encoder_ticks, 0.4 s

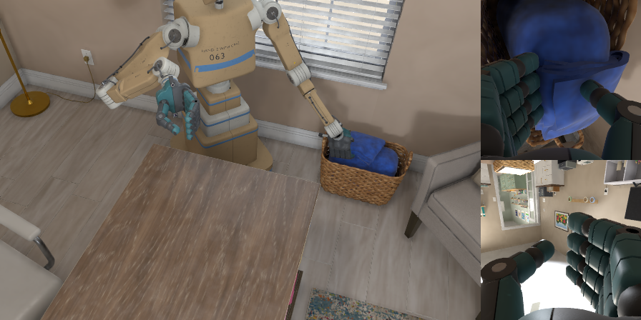R joints 39 69 119 28 -68 -43, 685 -427 1142, 98 -18 -13, 18 98 0, 17, tips 0 -23 180, 43 20 184, 14 20 184, -14 20 184, -43 20 184. L joints 22 21 40 -13 -63 -45, 418 572 341, -10 53 -84, -61 64 47, 55, tips 0 42 181, 43 -39 184, 14 -39 184, -14 -39 184, -43 -39 184. Torso joints 326. Camera 1728 -751 2145, -61 31 -73, 45 89 0
2489,2832,3399,2362,1270,1560,17,0,-23,180,43,20,184,14,20,184,-14,20,184,-43,20,184,2298,2290,2508,1903,1333,1541,55,0,42,181,43,-39,184,14,-39,184,-14,-39,184,-43,-39,184,326

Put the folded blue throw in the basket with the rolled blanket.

2489,2832,3399,2362,1270,1560,17,0,-24,180,43,19,184,14,20,184,-14,21,184,-43,19,184,2298,2290,2506,1902,1334,1542,42,0,28,181,43,-39,184,14,-39,184,-14,-39,184,-43,-39,184,326
